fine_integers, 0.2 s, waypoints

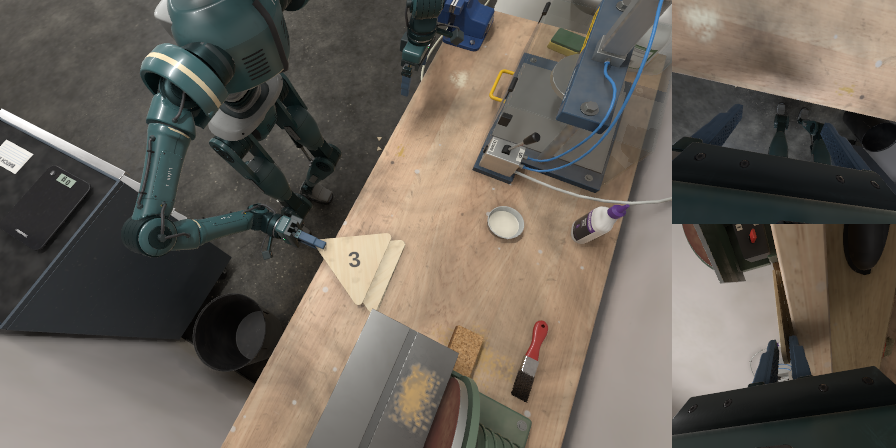R 411 -328 896, 100 4 1, 1 0 -100, 16. L 440 189 1027, 0 0 -100, 0 -100 0, 110. Camera 633 -510 1752, -24 28 -93, 88 47 -8
41140,-32771,89635,-12203,11776,-11801,1612,43973,18889,102718,-31381,54,-26,10972

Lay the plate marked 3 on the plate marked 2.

41127,-32775,89642,-12174,11749,-11819,2050,43960,18873,102701,-31381,54,-26,10972
